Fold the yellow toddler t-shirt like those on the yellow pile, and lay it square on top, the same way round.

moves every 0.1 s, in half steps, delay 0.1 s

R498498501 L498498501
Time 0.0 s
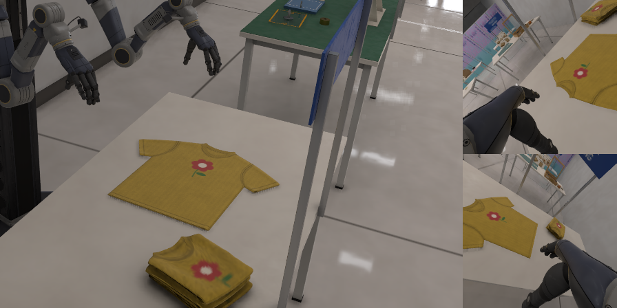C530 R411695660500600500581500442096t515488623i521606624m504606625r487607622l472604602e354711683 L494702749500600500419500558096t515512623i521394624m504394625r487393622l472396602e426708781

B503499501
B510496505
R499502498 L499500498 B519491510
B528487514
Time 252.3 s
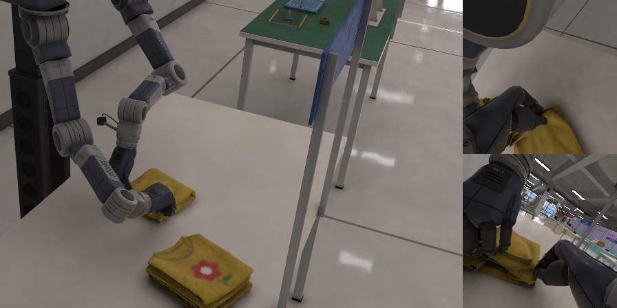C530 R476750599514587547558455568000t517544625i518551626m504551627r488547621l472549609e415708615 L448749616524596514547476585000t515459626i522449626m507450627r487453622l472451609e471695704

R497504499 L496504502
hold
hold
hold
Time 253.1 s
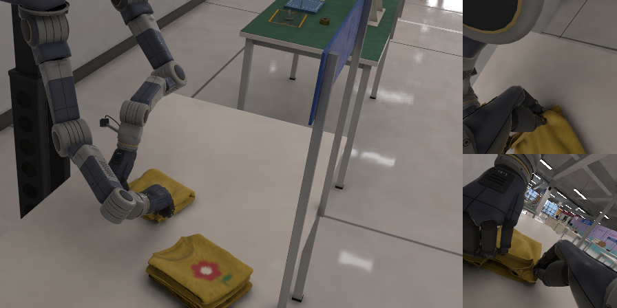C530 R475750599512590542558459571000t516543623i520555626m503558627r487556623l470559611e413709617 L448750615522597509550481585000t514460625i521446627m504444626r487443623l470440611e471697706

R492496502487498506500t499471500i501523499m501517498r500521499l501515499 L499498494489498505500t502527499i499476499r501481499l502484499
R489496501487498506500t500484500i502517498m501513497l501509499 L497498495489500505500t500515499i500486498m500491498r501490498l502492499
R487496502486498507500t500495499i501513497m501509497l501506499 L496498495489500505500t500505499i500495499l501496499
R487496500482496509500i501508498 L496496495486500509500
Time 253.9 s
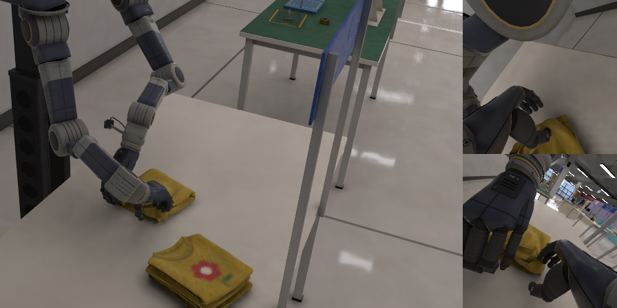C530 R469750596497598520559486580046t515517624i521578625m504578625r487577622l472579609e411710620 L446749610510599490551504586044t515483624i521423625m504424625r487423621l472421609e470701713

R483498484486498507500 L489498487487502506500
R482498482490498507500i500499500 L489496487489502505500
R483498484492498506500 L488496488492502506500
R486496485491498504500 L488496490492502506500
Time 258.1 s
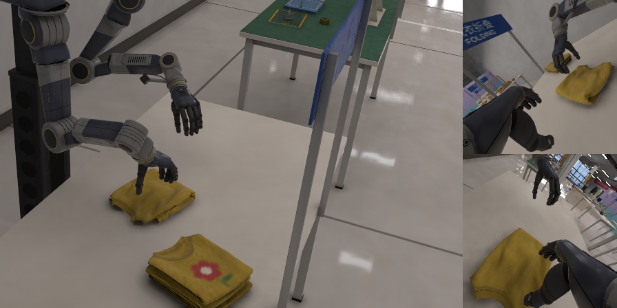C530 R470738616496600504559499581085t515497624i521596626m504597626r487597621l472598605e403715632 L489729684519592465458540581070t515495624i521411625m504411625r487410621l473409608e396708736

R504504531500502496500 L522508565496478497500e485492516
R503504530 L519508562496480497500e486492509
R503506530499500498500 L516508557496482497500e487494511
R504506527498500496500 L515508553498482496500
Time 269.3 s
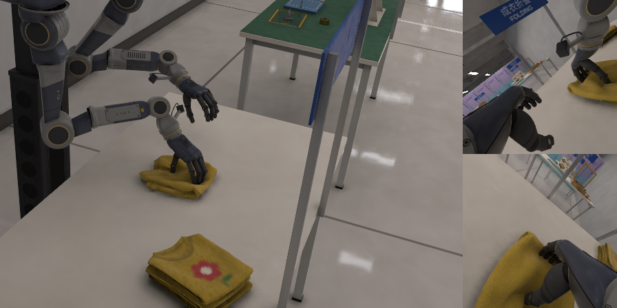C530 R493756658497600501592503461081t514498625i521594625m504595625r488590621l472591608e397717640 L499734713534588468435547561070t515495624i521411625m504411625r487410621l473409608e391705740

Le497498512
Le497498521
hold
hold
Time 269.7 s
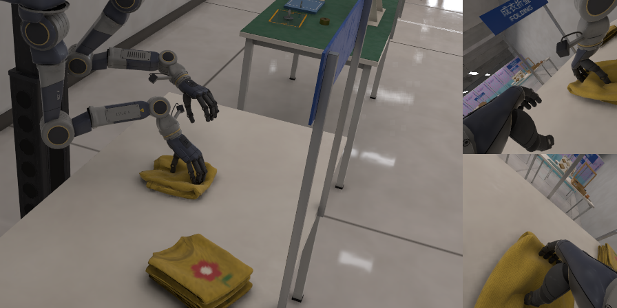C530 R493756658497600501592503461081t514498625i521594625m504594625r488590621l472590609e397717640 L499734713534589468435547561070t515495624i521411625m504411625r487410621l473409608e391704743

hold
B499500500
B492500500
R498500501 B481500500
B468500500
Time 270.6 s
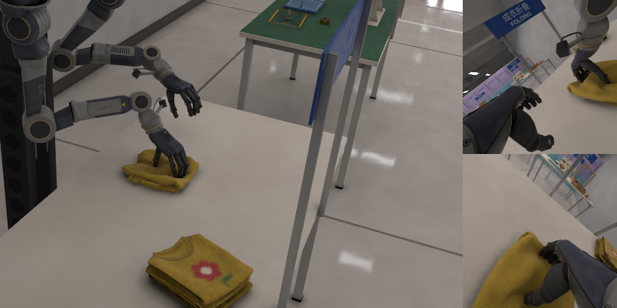C530 R473756667497600501592503461081t515498625i521594625m504595625r488590621l472590609e373717650 L478734722534588468435547560070t515495624i521411625m504411625r487410621l473409608e367704753

B439500500
B441500500
B446500500
B453500500
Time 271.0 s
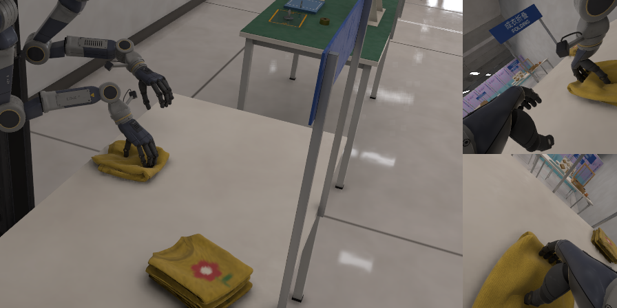C530 R448756677497600501592503461081t515498625i521594625m504595625r488590621l472590609e350717660 L454734733534588468435547561070t515495624i521411625m504411625r487410621l473409608e343704763

B463500500
B475500500
Rr500499500 B487500500
hold
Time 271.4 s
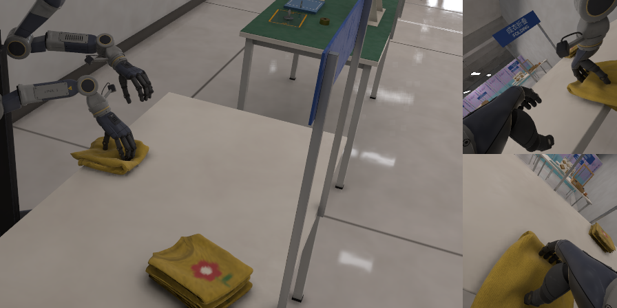C530 R434755683498600501592503461081t515498625i521594625m504594625r488590621l472590609e338717665 L440733739535588468436547560070t515495624i521411625m504411625r487410621l473409608e332704768

hold
hold
hold
hold
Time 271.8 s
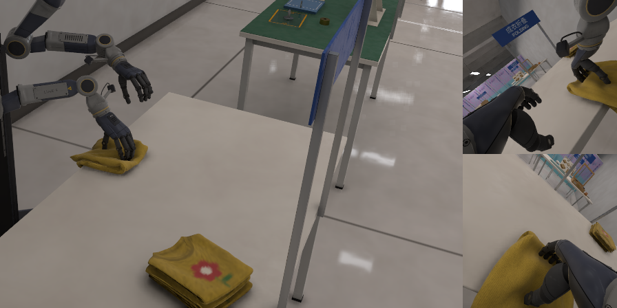C530 R435756683497600501592503461081t515498625i521594625m504594625r488589621l472590609e339717665 L441734738534589468435546561070t515495624i521411625m504411625r487410621l473409608e332704768

R496498502
hold
hold
hold
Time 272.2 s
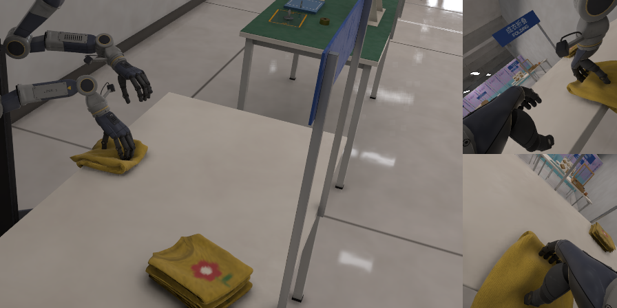C530 R435756683497600501592503461081t515498625i521594625m504594625r488589621l472590609e339717665 L440734738534588468435547561070t515495624i521411625m504411625r487410621l473409608e332704768

hold
hold
hold
hold
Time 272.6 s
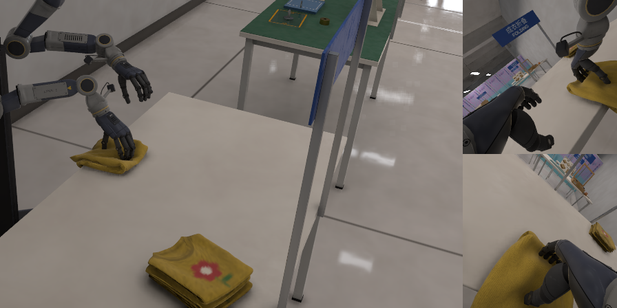C530 R435756683497600501592503461081t515498625i521594625m504594625r488589621l472590609e339717665 L440734738534588468435547561070t515495624i521411625m504411625r487410621l473409608e332704768

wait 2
R497500499 L491500500499500498500t500503500i500498500m500497500r500497500l500498499
R495500498500502500500 L484502499496500497500t500510500i500490500m500490500r500490500l500492496
R495498498500504500500 L479502499496500495500
R493500499500504500500 L477502498496502495500l500494498
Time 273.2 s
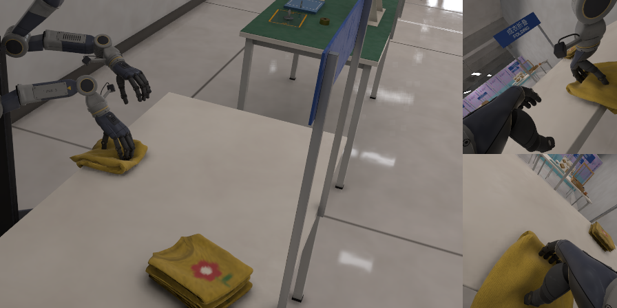C530 R434755683497600501591503459081t515498625i521594625m504594625r488589621l472590609e338717665 L438734738536587466436549559086t515503624i521403625m504403625r487402622l473403606e329702768

R493500499500504500500 L474504497495502494500l500500501
R493500499500504500500 L473506495495502494500
R491500500500506500500 L471506496495500494500l499500500e473476509
R491500500500506500500 L469508495494500492500l500498499
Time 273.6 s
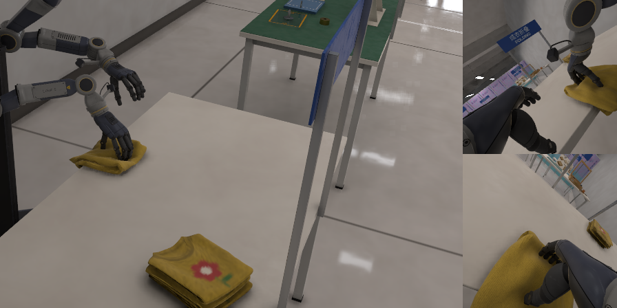C530 R433756683497600501590503456081t515498625i521594625m504594625r488589621l472590609e338717665 L433735737539584463439554558090t515506624i521401625m504401625r487400621l473404606e323698768

R493500499500504500500 L468510493494502492500e474474510
R493500499500504500500 L468510493492502493500
L467512492491502491500
R496500500500502500500 L471512490491502491500e483484497
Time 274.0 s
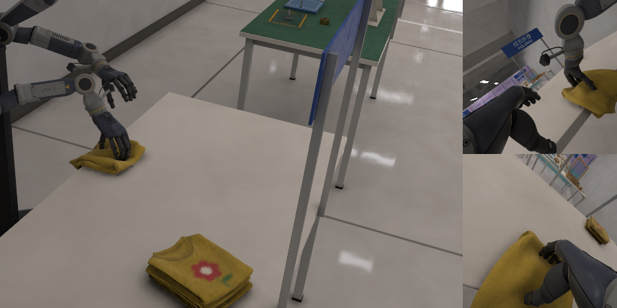C530 R432756683497600501589503454081t515498625i521594625m504594625r488589621l472590609e337717665 L426737736544579457444562555090t515506624i521401625m504401625r487400621l473402605e318692768

L472514487491502491500
R497500499 L472516487491502491500e490488503
L472520487490502489500e495492507
L472524484488504488500
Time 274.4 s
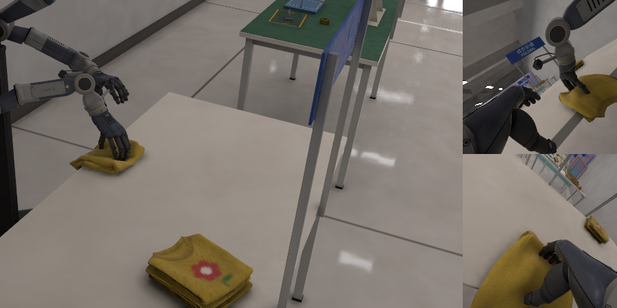C530 R432756682497600501588503453081t515498625i521594625m504594625r488589621l472590609e337717665 L420741733549572451449569551090t515506624i521401625m504401625r487400621l473402605e316690769

L474526484488502488500e503504501
L474526484489502487500e504504509
L474528484490502489500
L477528485488502490500e512514501
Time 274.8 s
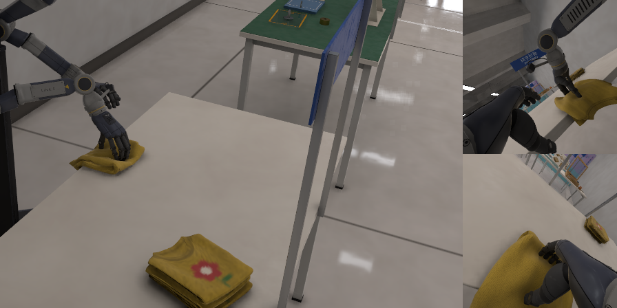C530 R432756682497600501588503453081t515498625i521594625m504594625r488589621l472590609e337717665 L414747729554563444457578545090t515506624i521401625m504401625r487400621l473402605e317691768

L479528484488502488500
L481528483490502489500
L482526482490502489500e519518506
L484522481488502490500
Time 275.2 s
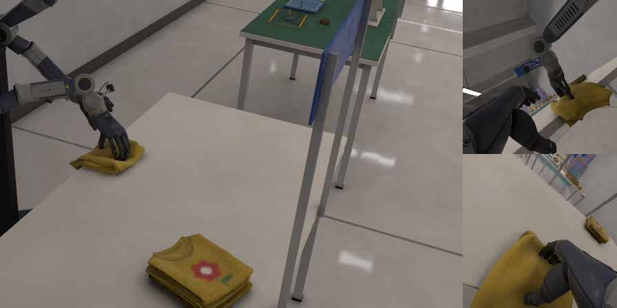C530 R432756682497600501588503453081t515498625i521594625m504594625r488589621l472590609e337717665 L410752725559553439464585539090t515506624i521401625m504401625r487400621l473402605e320695768

L487520482491502491500
L490518480492502493500
L492516479493502495500
L496514482493502495500
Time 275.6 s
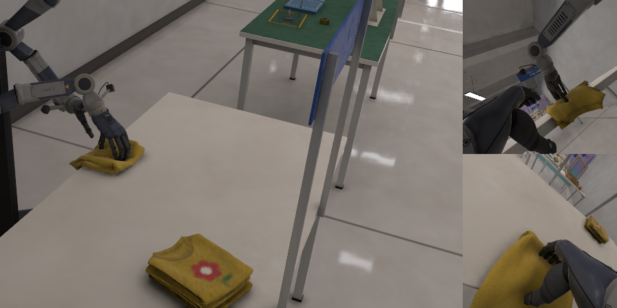C530 R432756682497600501588503453081t515498625i521594625m504594625r488589621l472590609e337717665 L408756721561545435470589533090t515506624i521401625m504401625r487400621l473402605e325699767

L496514482495502494500
L497512484495502494500
L499508485496502495500
L498506487496500495500
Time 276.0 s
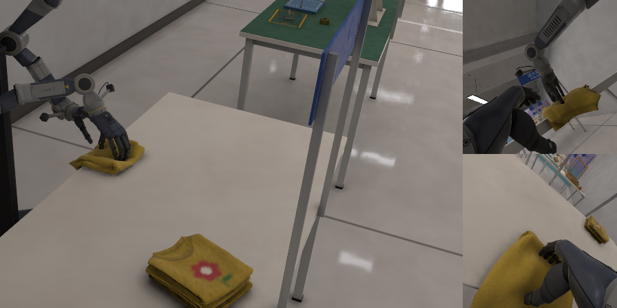C530 R432756682497600501588503453081t515498625i521594625m504594625r488589621l472590609e337717665 L408759717562539432474592530090t515506624i521401625m504401625r487400621l473402605e329702766

L498504492
hold
hold
hold
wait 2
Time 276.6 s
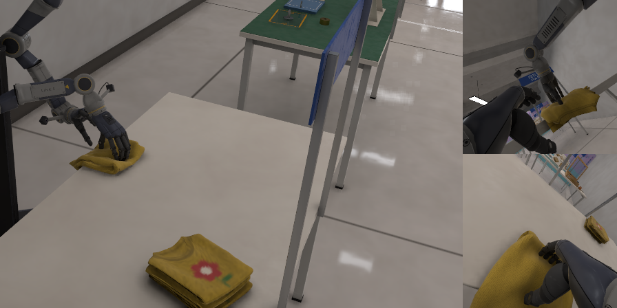C530 R432756682497600501588503453081t515498625i521594625m504594625r488589621l472590609e337717665 L408759716562538432475593528090t515506624i521401625m504401625r487400621l473402605e330703765

L500500500
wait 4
L504502494t500506499i500496500m500493500r500494500l499494497
L508504489t500507499
L514506487i500495499m500494500r500494500
L516506483500502500500
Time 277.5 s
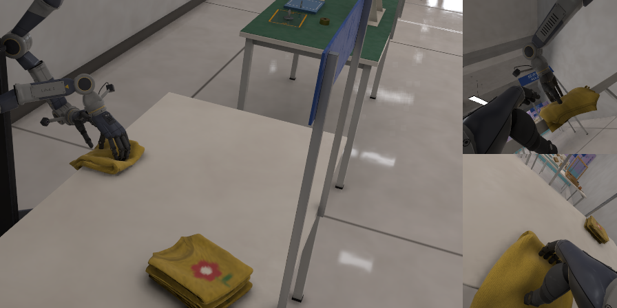C530 R432756682497600501588503453081t515498625i521594625m504594625r488589621l472590609e337717665 L410760714562538432475593528096t515512623i521396625m504394625r487395622l472396603e332704764

L521504479
L522502476
L524500477
L526498476e515508484
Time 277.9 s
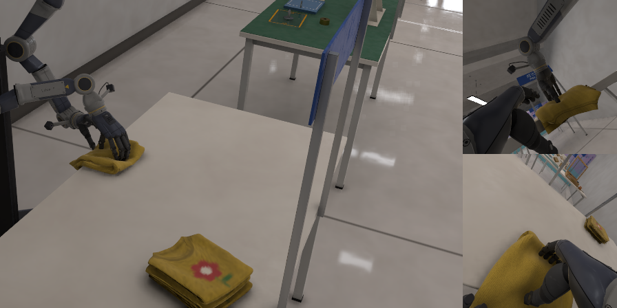C530 R432756682497600501588503453081t515498625i521594625m504594625r488589621l472590609e337717665 L415761709562538431475593528096t515513623i521395624m504394625r487393621l472396602e336707763

L525498474
L524498477
L522500481
L518500482
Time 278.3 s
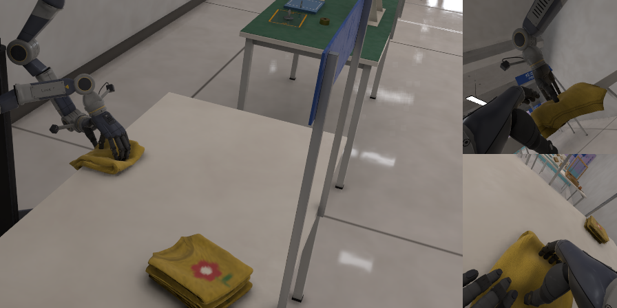C530 R432756682497600501588503453081t515498625i521594625m504594625r488589621l472590609e337717665 L421761703562538431475593528096t515513623i521395624m504394625r487393621l472396602e339709761

L515500484
L510498488
L505498493
hold
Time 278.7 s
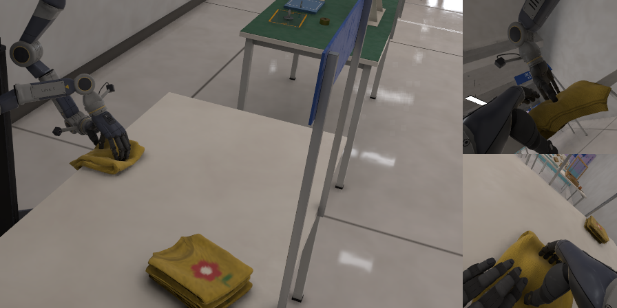C530 R432756682497600501588503453081t515498625i521594625m504594625r488589621l472590609e337717665 L423761700562538431475593529096t515513623i521395624m504394625r487393621l472396602e341710760

L498500501
hold
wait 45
L502498499e500498487
L505498496
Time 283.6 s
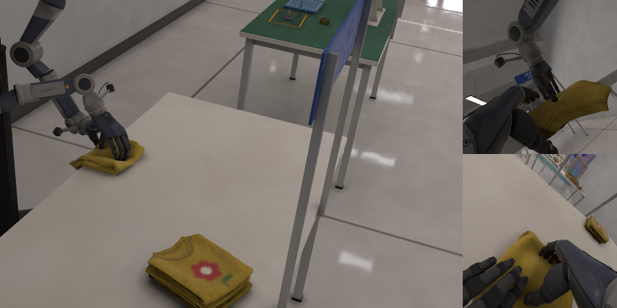C530 R432756682497600501588503453081t515498625i521594625m504594625r488589621l472590609e337717665 L424761700562538431475593528096t515513623i521395624m504394625r487393621l472396602e341709759

L506498495e503500488
L506498495
hold
hold
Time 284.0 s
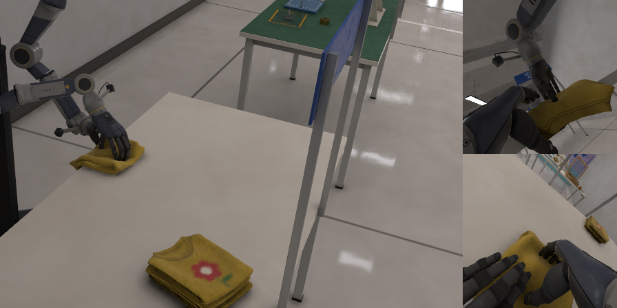C530 R432756682497600501588503453081t515498625i521594625m504594625r488589621l472590609e337717665 L425761699562538431475593529096t515513623i521395624m504394625r487393621l472396602e342710758

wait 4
L495498503t500490502i500509501m500505500r500505500l500504502
L492496506t500484501i500515501m500512500r500512500l501509505
L491496509t500486501m500512500r500512500e490494489
L490496507t500495500i500505500m500511500r500511500
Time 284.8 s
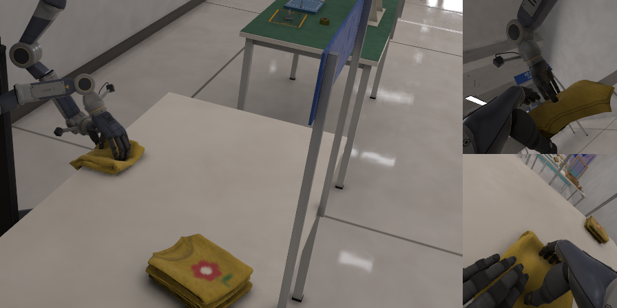C530 R432756682497600501588503453081t515498625i521594625m504594625r488589621l472590609e337717665 L424760700562538431475593529082t515501624i521406625m504402625r487401622l472402605e341709757

Lt500498500i500502500m500505500r500505500
Lm500503500r500503500l500503501
L498500501
Ll500502501
Ll500501501
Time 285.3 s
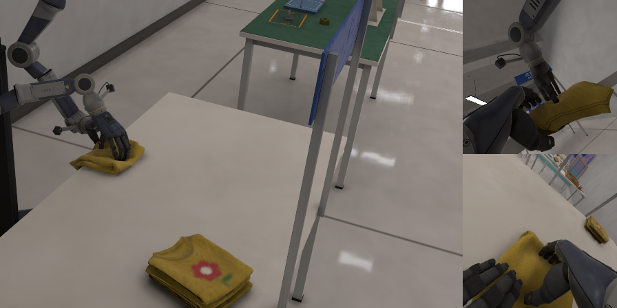C530 R432756682497600501588503453081t515498625i521594625m504594625r488589621l472590609e337717665 L423760701562538431475593528073t515497624i521410625m504409625r487409622l473407608e340709756

hold
L498498501t500495500i500505500m500504500r500504500l500507501
Lt500488500i500513500m500512500r500512500l500512501
Lt500488500m500512500r500512500l500507501
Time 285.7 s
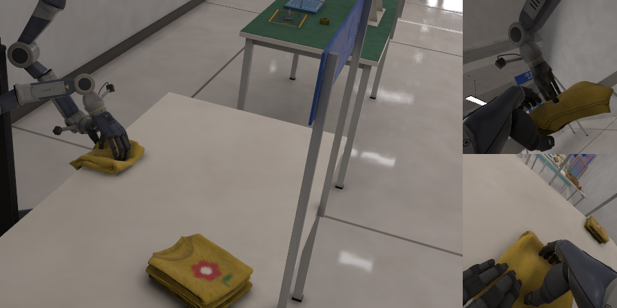C530 R432756682497600501588503453081t515498625i521594625m504594625r488589621l472590609e337717665 L423760701562538431475593529068t515495624i521412625m504411625r487411622l473412609e340709756

Lt500497500i500502500m500501500r500506500l500503500
Lt500488499i500505500m500502500r500505500l500504500
Lt501478496i499511499m500505499r500505500l500506500
Lt502473495i499515498m500509499
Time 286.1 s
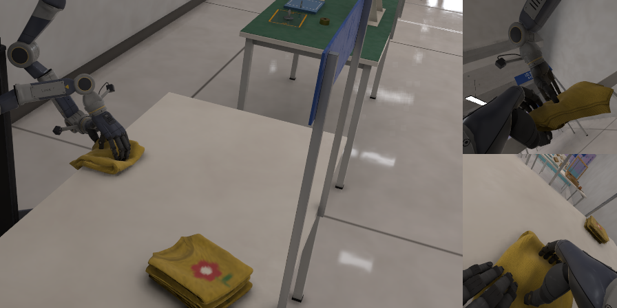C530 R432756682497600501588503453081t515498625i521594625m504594625r488589621l472590609e337717665 L423760701562538431475593529049t516484624i521422625m504418625r487421622l473420609e340709756

L498498501t501478495i500513498m500509499r500506500l500505500
Lt501485497i500506499r500506500l500506500
Lt500489498i500501500r500506500l500506500
Lt500491499r500505500l500505500
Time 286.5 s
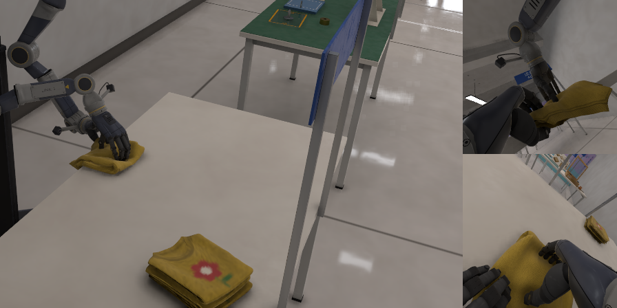C530 R432756682497600501588503453081t515498625i521594625m504594625r488589621l472590609e337717665 L423761701562538431475592529032t516478624i521434624m504428624r487429622l472427609e340709756

Lt500493499i500499501m500501501r500504500l500504500
Lt500494499i500499501m500500501
Lt499494500i500499501r500502500
Lt499495499r500502500l500501500
Li500499500l500501500
R502502499 L504500498m500501500r500502500l500502500 B499500500
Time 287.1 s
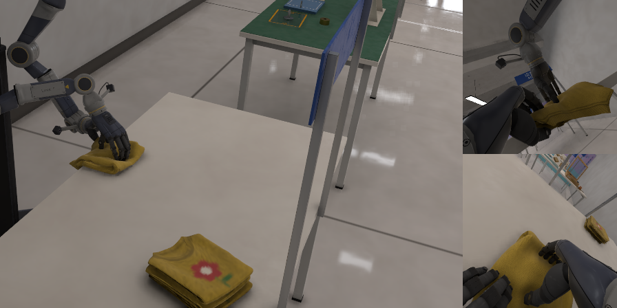C530 R432756682497600501588503453081t515498625i521594625m504594625r488589621l472590609e337717665 L423760701562538431475593528035t516480625i521432625m504429625r487434622l472432609e340709756

R507502497 L507500497t500495499 B497500500
R511500495 L512498497 B494500500
R514500493 L517498494 B491500500
R518500491 L521498492 B489500500
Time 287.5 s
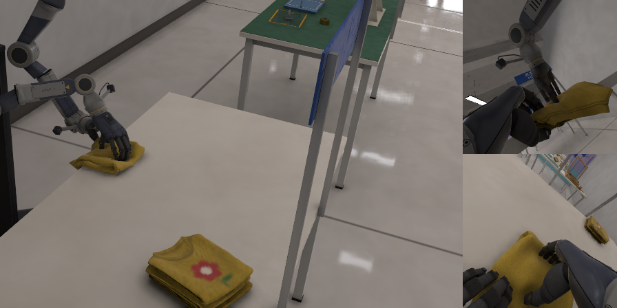C530 R432756682497600501588503453081t515498625i521594625m504594625r488589621l472590609e337717666 L423760701562538431475593529035t516480624i521431625m504430625r487435622l472433609e339709757

R520500490 L524500490t499495500 B488500500
R524500490 L526500490 B486500500
R526500490 L528500489 B485500500
R526500490 L528498489 B485500500
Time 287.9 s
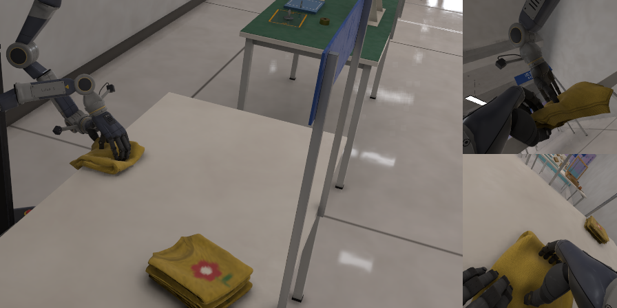C530 R432756682497600501588503453081t515498625i521594625m504594625r488589621l472590609e336716668 L423760701562538431475593528035t516480625i521431625m504430625r487435622l472433609e338711760

R524500490 L526500490 B486500500
R523500489 L526500490 B487500500
R522500490 L524500490 B488500500
R518500491 L521500492 B489500500
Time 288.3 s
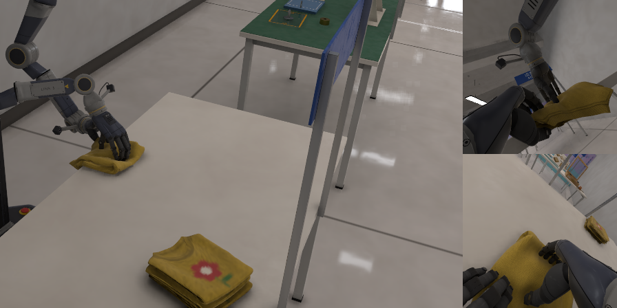C530 R432756682497600501588503453081t515498625i521594625m504594625r488589621l472590609e336715669 L423760701562538431475593529034t516480625i521431625m504430625r487435622l472433609e337713763

R514500493 L517500494 B491500500
R511500495 L511498495 B494500500
R505500497 L507498497 B496500500
hold
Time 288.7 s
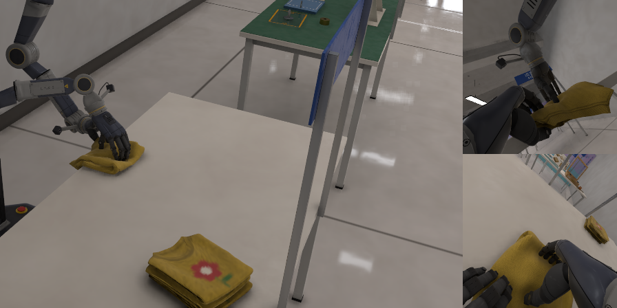C530 R432756682497600501588503453081t515498625i521594625m504594625r488589621l472590609e335715670 L423760701562538431475593529035t516480625i521431625m504430625r487435622l472433609e336714765

hold
L495498503
L491496504t499492499i500502500m500501500
R498498501 L489494505t500489498i500504500m500502500
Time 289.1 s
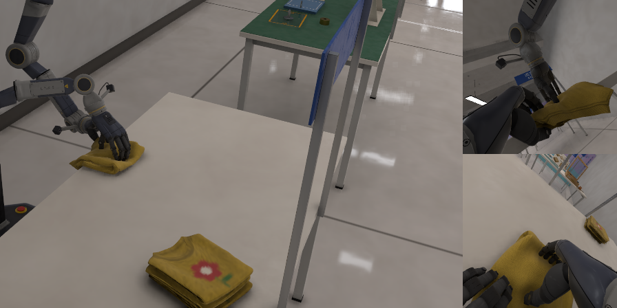C530 R432756682497600501588503453081t515498625i521594625m504594625r488589621l472590609e335715670 L423760701562538431475592529034t516480625i521431625m504430625r487435622l472433609e335713765

L487494506t500490498i500503500
L488496508t500495499r500502500l500501500
L491496504i500501500m500501500l500502500
L495498503
